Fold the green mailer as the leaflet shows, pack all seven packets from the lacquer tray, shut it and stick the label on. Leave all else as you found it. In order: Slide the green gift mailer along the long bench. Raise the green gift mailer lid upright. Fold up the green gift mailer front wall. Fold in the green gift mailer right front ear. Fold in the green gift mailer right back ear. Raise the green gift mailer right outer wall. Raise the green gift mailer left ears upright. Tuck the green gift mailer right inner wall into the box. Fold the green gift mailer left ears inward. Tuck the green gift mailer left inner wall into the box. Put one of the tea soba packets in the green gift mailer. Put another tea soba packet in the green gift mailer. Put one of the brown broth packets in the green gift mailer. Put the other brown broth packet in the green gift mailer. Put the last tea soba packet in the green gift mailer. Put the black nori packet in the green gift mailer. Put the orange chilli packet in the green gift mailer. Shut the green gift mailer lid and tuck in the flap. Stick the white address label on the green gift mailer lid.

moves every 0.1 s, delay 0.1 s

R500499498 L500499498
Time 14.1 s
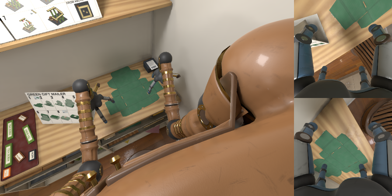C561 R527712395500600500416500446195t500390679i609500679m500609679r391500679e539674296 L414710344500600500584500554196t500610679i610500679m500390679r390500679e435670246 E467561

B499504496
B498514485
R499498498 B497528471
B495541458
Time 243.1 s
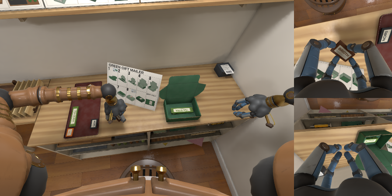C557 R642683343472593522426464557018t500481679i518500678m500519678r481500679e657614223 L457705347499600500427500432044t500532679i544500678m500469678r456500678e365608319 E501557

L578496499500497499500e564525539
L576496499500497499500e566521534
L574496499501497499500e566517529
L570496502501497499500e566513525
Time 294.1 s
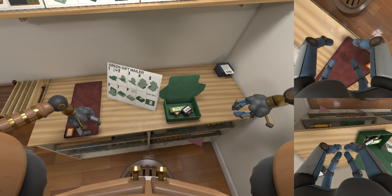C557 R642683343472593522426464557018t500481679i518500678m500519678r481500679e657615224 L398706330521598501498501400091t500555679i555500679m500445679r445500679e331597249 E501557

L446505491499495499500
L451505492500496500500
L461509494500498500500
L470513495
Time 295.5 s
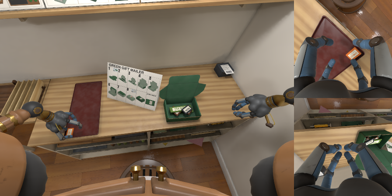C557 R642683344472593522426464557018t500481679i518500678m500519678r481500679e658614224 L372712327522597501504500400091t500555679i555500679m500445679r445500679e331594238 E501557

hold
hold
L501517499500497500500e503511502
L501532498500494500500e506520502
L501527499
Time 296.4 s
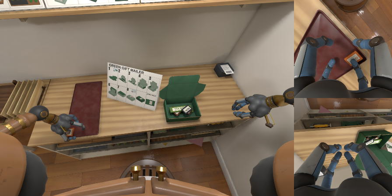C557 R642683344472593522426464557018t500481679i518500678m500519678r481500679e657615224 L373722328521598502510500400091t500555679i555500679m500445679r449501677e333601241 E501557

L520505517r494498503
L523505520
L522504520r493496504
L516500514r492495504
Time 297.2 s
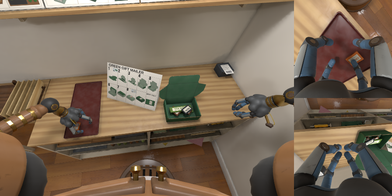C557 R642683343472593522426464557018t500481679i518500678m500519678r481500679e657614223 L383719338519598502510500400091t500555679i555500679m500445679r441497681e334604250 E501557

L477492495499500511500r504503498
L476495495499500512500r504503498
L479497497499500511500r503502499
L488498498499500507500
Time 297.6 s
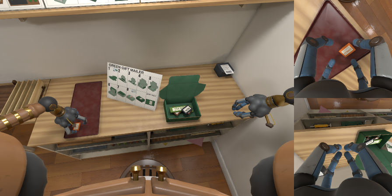C557 R642683343472593522426464557018t500481679i518500678m500519678r481500679e657614223 L372717336502600501510501400091t500555679i555500679m500445679r444500679e331597252 E501557

hold
hold
hold
L497500499500502500500t500495500i495500500m500505500r505500500
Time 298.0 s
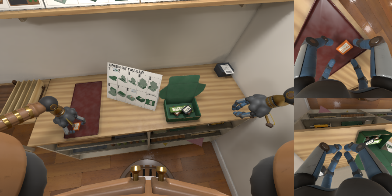C557 R642683343472593522426464557018t500481679i518500678m500519678r481500679e658614223 L371716336500600500510500400091t500555679i555500679m500445679r445500679e331597253 E501557

L494500500500503500500
L495500500t500495500i495500500m500505500r505500500
Lt500495500i495500500m500505500r505500500
Lt500499500i499500500m500501500r501500500
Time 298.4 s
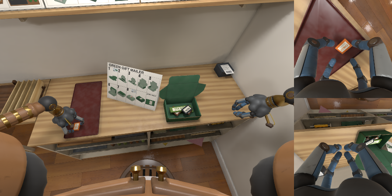C557 R642683343472593522426464557018t500481679i518500678m500519678r481500679e658614223 L369717336500600500507500400079t500549679i549500679m500451679r451500679e331596253 E501557

Lt500495499i491500498m500509498r509500498
L500502499t500498500i498500500m500502500r502500500
L500514499t500494498i491500497m500509497r509500497
L500525499t500500501i502500501m500498501r498500501
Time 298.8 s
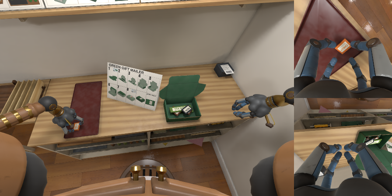C557 R642683343472593522426464557018t500481679i518500678m500519678r481500679e657614223 L369718336500600500507500400070t500546678i544500678m500456678r456500678e331596253 E501557

L500524499t500501501r498500501
L500516499e503508505
L500508498
L500503498
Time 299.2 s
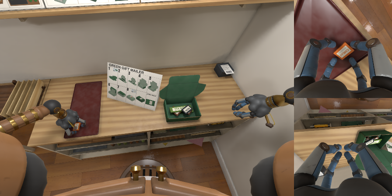C557 R642683343472593522426464557018t500481679i518500678m500519678r481500679e658614223 L369726336500600500507500400071t500546679i545500678m500455679r455500679e333602255 E501557

hold
Lr499500500
Lt500498500i498500500m500502500r502500500
Lt500492500i493500500m500508500r508500500
Lt500488500i489500500m500511500r511500500
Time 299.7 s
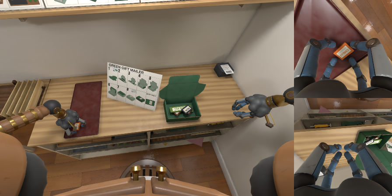C557 R642683344472593522426464557018t500481679i518500678m500519678r481500679e657615224 L369726336500600500507500400067t500543679i543500678m500457679r457500679e333602255 E501557

Lt500488500i489500500m500511500r511500500
Lt500492500i489500500r512500500
Lt500502499i489500500m500499499r512500500
Lt500502499i488500500m500499499r512500500
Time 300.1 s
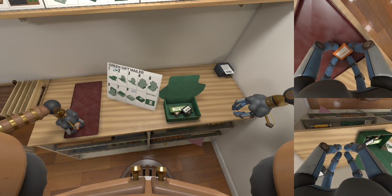C557 R642683344472593522426464557018t500481679i518500678m500519678r481500679e657615224 L369726336500600500507500400056t500537680i530500679m500462679r470500679e333601255 E501557

Lt500493498i496500498m500507498r505500498
Lt500483495i484499491m500520493r516500491
L500503499t500477490i473500483m500530486r528500482
L500499499t500475488i469500481m500534483r531500480
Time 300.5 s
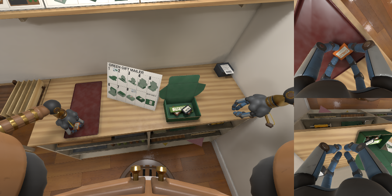C557 R642683344472593522426464557018t500481679i518500678m500519678r481500679e657615224 L369726336499600500507500400052t500535679i528500678m500463678r472500678e333601255 E501557

L500495499t500478489i473500485m500530485r527500484
L500491498t500486493i479500488m500522489r521499488
L500480498t500485492i478500487m500523488r522499487
L500472497t500484492i477500487m500524488r523499487
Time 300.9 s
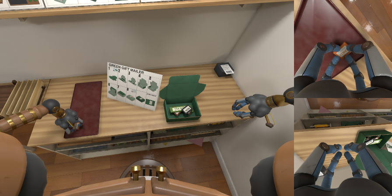C557 R642683343472593522426464557018t500481679i518500678m500519678r481500679e658614223 L369722336500600500507500400041t500529677i525500677m500469677r475501677e333600254 E501557

L499471497i476500486m500525487r524499486
L499475497t500483491i475500485m500527486r525499485
L499485498
hold
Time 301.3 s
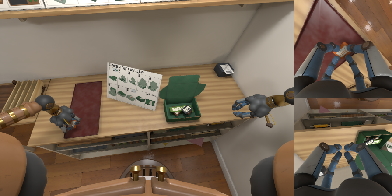C557 R642683343472593522426464557018t500481679i518500678m500519678r481500679e657614224 L369711335499600501507501400041t500529677i526500677m500469677r475501677e330593251 E501557

hold
hold
L514499500500502500500e500498510
L529498502500505500500e501501517
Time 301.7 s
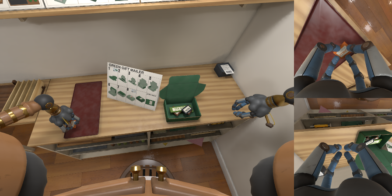C557 R642683343472593522426464557018t500481679i518500678m500519678r481500679e658614224 L371711335500600500506500400041t500529677i526500677m500469677r475501677e330592252 E501557

L539497503500506500500
L544496504500507500500
L549496504500509500500
L554497504500510500500
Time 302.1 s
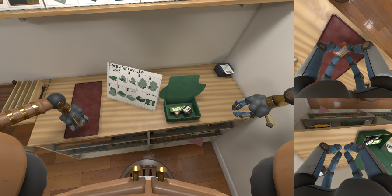C557 R642683343472593522426464557018t500481679i518500678m500519678r481500679e657614223 L390709337500600500495500400041t500529677i526500677m500469677r475500677e332596262 E501557

L558496504500510500500e511512540
L563495503500511499500e515513545
L566494504500512499500e520516548
L569495505500512500500e526520553
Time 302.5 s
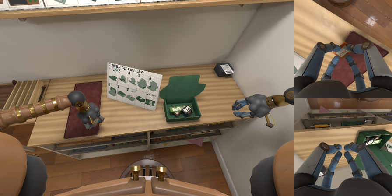C557 R642683343472593522426464557018t500481679i518500678m500519678r481500679e657614223 L417708339500600500478500402041t500529677i526500677m500468677r475500677e338602280 E501557

L571495505500512500500e533522556
L574495505500512499500e539522557
L575495506500512499500e546520558
L575496507500512500500e552520557
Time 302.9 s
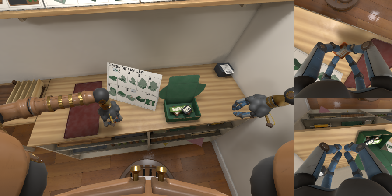C557 R642683343472593522426464558018t500481679i518500678m500519678r481500679e657614223 L449706342500600500461500408041t500529677i526500677m500468677r475500677e355611305 E501557

L574495507500511500500e557518553
L574494508501510499500e560514549
L572494507501510499500e562511544
L570495506501509499500e563510538
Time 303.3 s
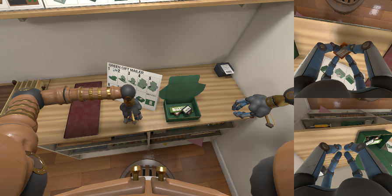C557 R642683343472593522426464558018t500481679i518500678m500519678r481500679e657614223 L478704345499600500448500414041t500529677i526500677m500468677r475500677e374617322 E501557

L567495505501508499500e562507532
L565495506500508499500e562504527
L562496512501506499500e561501523
L559497518501504499500e559498520
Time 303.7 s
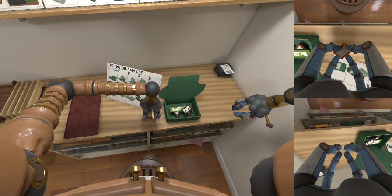C557 R641683343472593522426464557018t500481679i518500678m500519678r481500679e657614223 L511702349499600500437499422041t500529677i526500677m500468677r475501677e409620340 E501557

L558496523e560495517
L558496526501501498500e559493513
L559502525501501498500e562494508
L560509522e565496503
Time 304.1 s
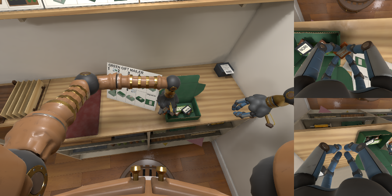C557 R641683343472593522426464558018t500481679i518500678m500519678r481500679e656614222 L537702359499600499435498424041t500529677i525501677m501468677r475501677e436617345 E501557

L548517518e555500498
L532523514
L514521509
L501516503
